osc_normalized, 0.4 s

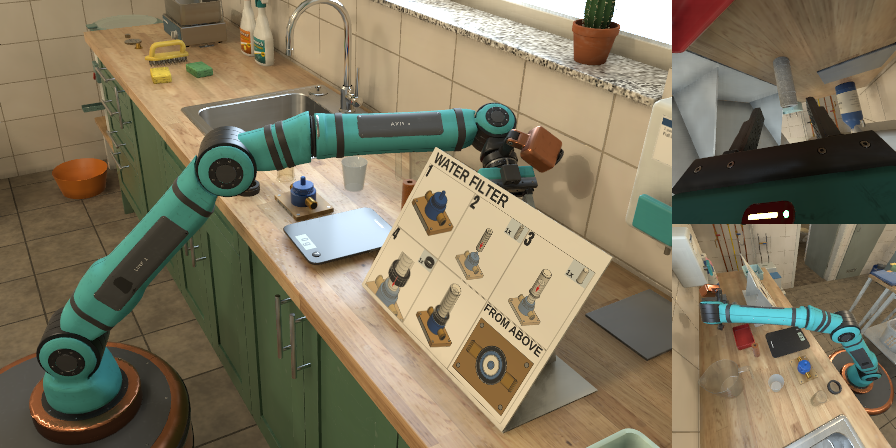R 819 -597 106, -34 -74 -58, 91 -41 0, 60. Base. Camera -83 -1381 771, 46 73 -50, 85 -53 0

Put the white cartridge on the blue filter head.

[-0.012, -0.038, -0.037, 0.000, 0.000, 0.000, -0.14, 0.000, 0.000, 0.000]
